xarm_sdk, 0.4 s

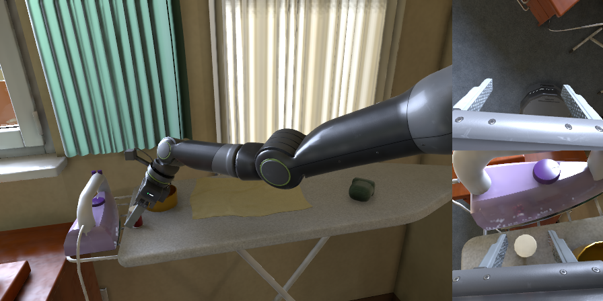R 794 -167 913, 46 39 -80, 65 -76 -1, 64. L 641 235 896, 0 0 -100, 0 -100 0, 110. Camera 193 231 1342, 55 -75 -36, -82 -57 -5
right.set_servo_cartesian([794.3, -167.3, 912.8, -179.6, -36.9, 40.0])
right.set_gripper_position(491)
left.set_servo_cartesian([641.0, 234.9, 895.6, -179.9, 0.1, 0.0])
left.set_gripper_position(850)

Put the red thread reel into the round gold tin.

right.set_servo_cartesian([791.7, -166.5, 913.9, -179.6, -36.9, 40.0])
left.set_servo_cartesian([641.2, 235.0, 895.7, -179.9, 0.1, 0.0])
